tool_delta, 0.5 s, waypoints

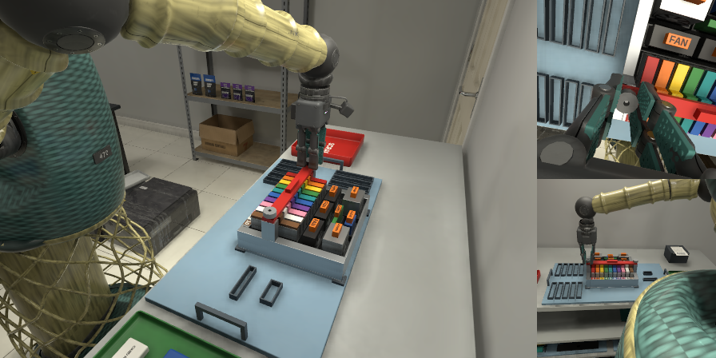R 97 359 705, -1 100 -1, -48 -1 -88, 21. Base. Camera 1372, 0 51 86, 100 1 0

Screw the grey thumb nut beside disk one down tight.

R500500500499499590479 B500500500
